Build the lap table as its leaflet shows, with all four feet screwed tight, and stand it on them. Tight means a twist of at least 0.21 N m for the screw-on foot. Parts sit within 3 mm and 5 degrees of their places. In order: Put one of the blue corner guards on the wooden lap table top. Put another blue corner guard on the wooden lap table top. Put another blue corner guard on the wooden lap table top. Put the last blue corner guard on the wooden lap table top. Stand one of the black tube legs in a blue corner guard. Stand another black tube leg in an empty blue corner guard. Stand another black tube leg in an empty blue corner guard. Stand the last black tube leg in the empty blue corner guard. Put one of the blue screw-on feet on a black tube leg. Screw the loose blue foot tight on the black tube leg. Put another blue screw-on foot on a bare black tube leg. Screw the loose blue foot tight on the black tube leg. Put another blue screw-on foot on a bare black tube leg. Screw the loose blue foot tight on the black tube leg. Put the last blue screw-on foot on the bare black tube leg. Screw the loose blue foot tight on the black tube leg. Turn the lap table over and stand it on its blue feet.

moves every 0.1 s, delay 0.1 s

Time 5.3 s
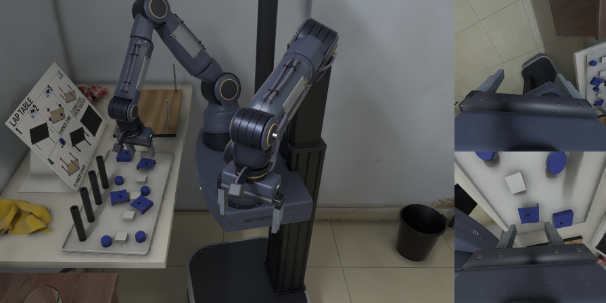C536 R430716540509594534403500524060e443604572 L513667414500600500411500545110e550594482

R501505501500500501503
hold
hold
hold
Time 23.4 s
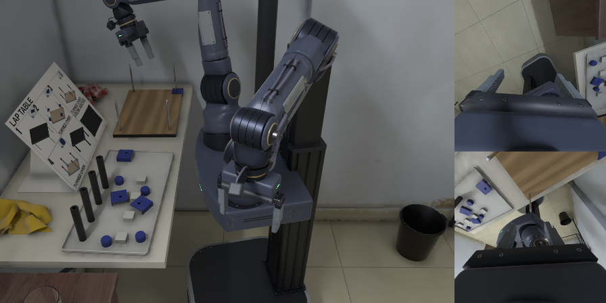C536 R428660601538591485539499592059e481590595 L513666415500600500411500545110e550594482

R493521474499467500500
R492526474499467500500e484501473
R491529475500468500500
R491532475500467501500
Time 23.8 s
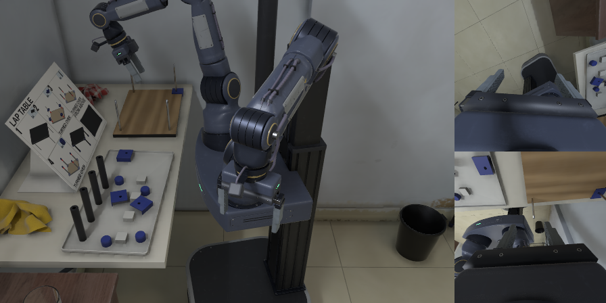C536 R424670590541591503493500600059e474590585 L513667415500600500411500545110e550594482

R491533475500467501500
R492533475500468501500
R491534473499467500500
R491533472499468500500
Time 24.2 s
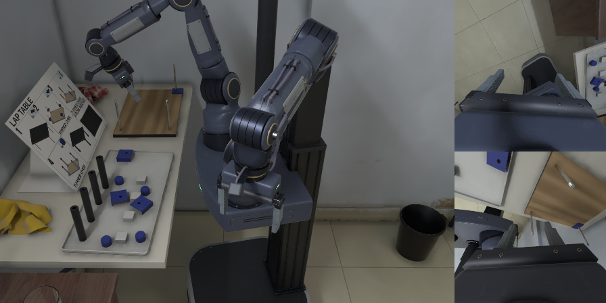C536 R420683579535591522448500585059e468592575 L513667414500600500411500545110e550594482

R490533471499467501500
R490533471500467501500
R489533471500467501500e489509471
R490534470499467500500e490511470
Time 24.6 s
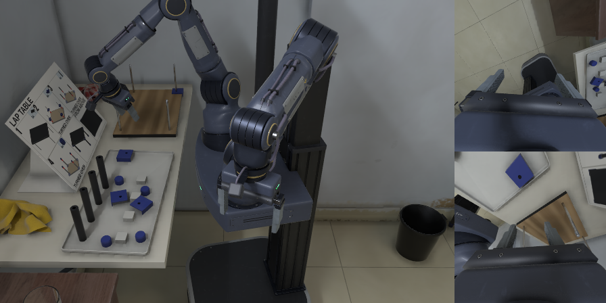C536 R415697568522591535415500553059e462595565 L513667414500600500411500545110e550594482

R489535469499467500500
R489533471499468501500
R493522481499478501500
R498509493
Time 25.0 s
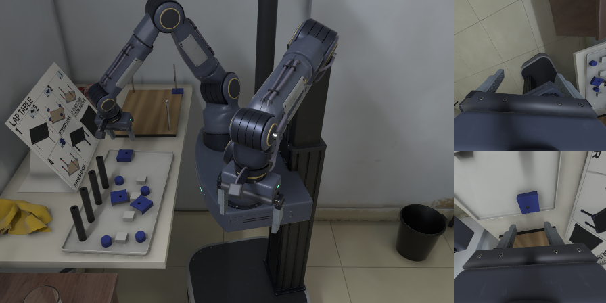C536 R410711556504591541400500509059e456600554 L513667414500600500411500545110e550594482

hold
hold
hold
hold
hold
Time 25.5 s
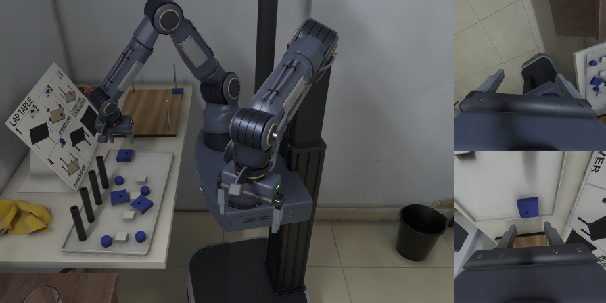C536 R410712555503591540400500506059e456601552 L513667414500600500411500545110e550594482

R501499502
hold
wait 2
R500511499500498500500
R500521496500496500500
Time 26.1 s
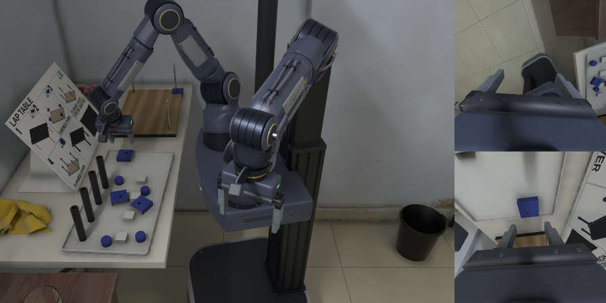C536 R410712555503591540400500506059e456600553 L513667414500600500411500545110e550594482

R500518497
R500506499
hold
hold
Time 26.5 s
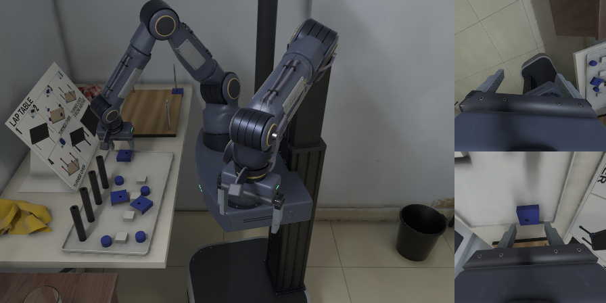C536 R409718554501591541400500502059e453603549 L513667414500600500411500545110e550594482

R501507501
R502515502
R502518502
R502515501
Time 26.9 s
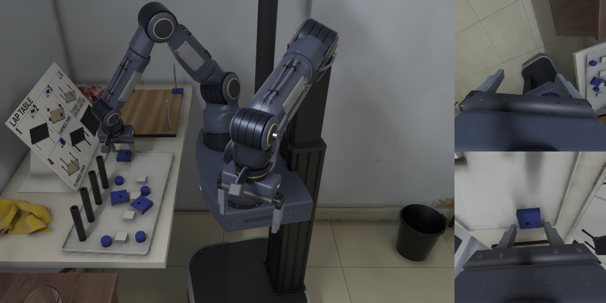C536 R410722554501591541400500503059e452605548 L513667414500600500411500545110e550594482

R502509501
hold
hold
R500500500500500500460
R500500500500500500460
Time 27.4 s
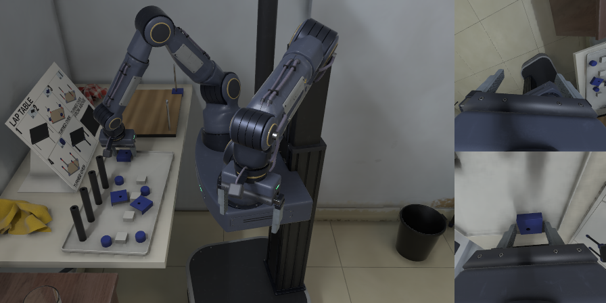C536 R410726554501591540400500503059e450607546 L513667414500600500411500545110e550594482

R500500501500500500460
R501499501
hold
hold
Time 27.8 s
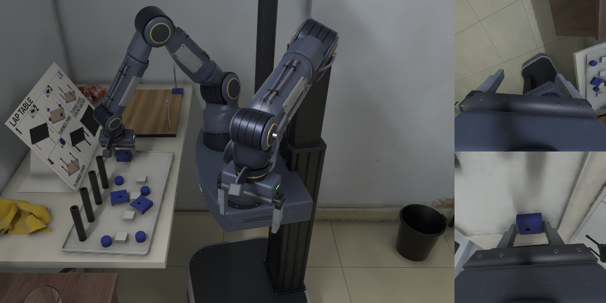C536 R410726554501591541400500503056e449607546 L513667414500600500411500545110e550594482

R500500501500500501460
R500500501500500501490
R501500501500500500490
R501500501500500500490
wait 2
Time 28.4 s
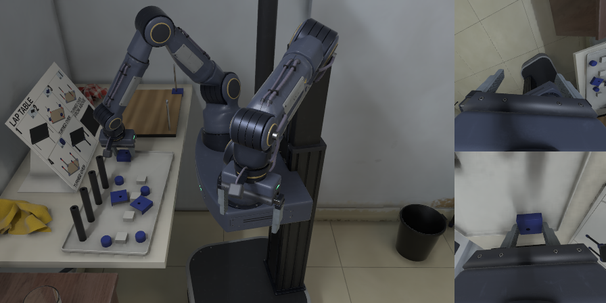C536 R410726554501591541400500503049e450607546 L513667414500600500411500545110e550594482

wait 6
R499486502
R498471504
R496455511500499500500
R494448520
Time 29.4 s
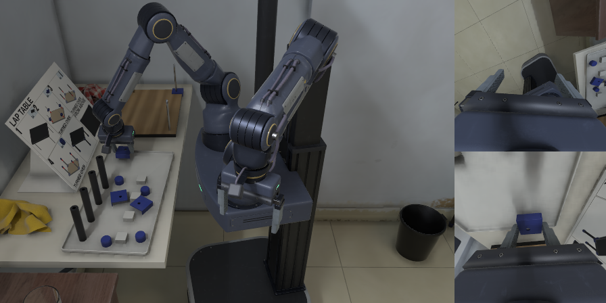C536 R410720555501591541400500503049e452604549 L513667414500600500411500545110e550594482

R491443525500499500500
R489444527e522481536
R487449532500499500500e518486532
R484455539
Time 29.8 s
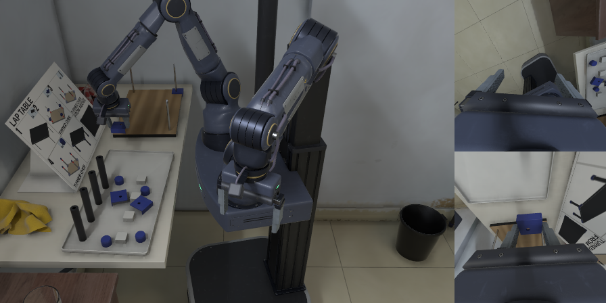C536 R407698564500592540400499501049e462595564 L513667414500600500411500545110e550594482

R482469549501499500500
R481485554501498500500
R482500549
R486510537500499500500
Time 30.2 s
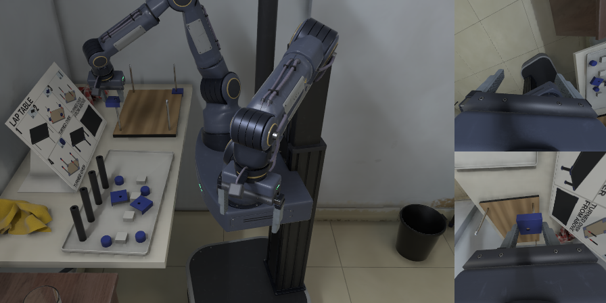C536 R400685582500592540400500499049e466592576 L513667414500600500411500545110e550594482

R492515519
R498515507
R501509501
R501503500
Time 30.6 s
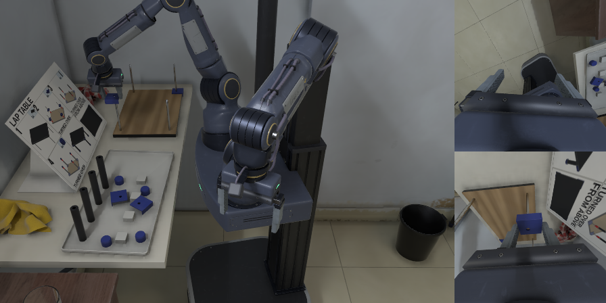C536 R397690593499592540400500498049e462594578 L513667414500600500411500545110e550594482

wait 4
R501500500
R501500499
hold
hold
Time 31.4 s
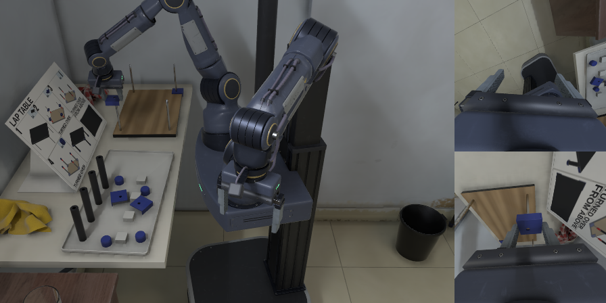C536 R397691592499592540400500498049e461594577 L513667414500600500411500545110e550594482

hold
R501502502
R501504503
hold
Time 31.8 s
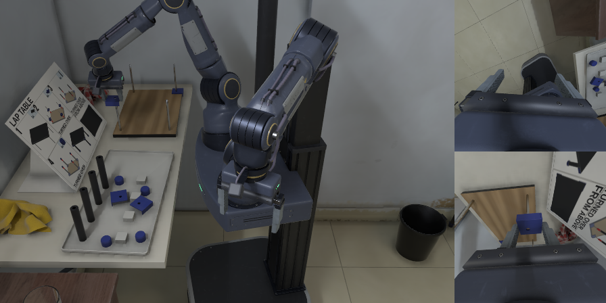C536 R397692593499592540400500498049e461594577 L513667414500600500411500545110e550594482

hold
hold
R501502500
R500504500
R500506500
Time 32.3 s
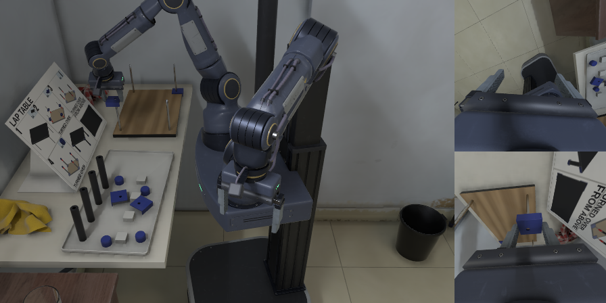C536 R397693593499592540400500498049e461594577 L513667414500600500411500545110e550594482

R500505501
R501503501
hold
hold
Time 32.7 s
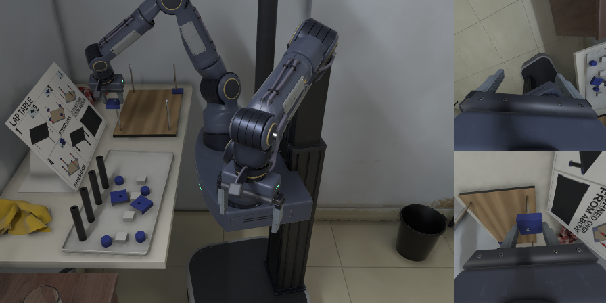C536 R397695593499592540400500498049e459595576 L513667414500600500411500545110e550594482

hold
R501509500
R501520501
R501534501
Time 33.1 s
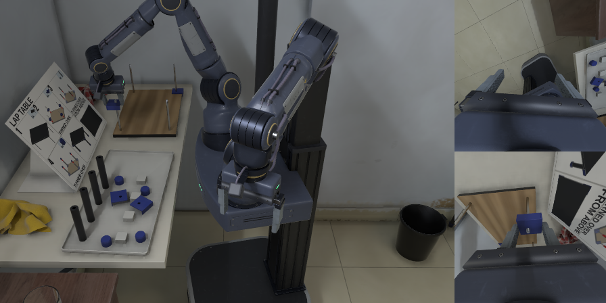C536 R397699593499592540400500498049e457596575 L513667414500600500411500545110e550594482

R501543500
R501545500e475517480
R501540500
R501531499
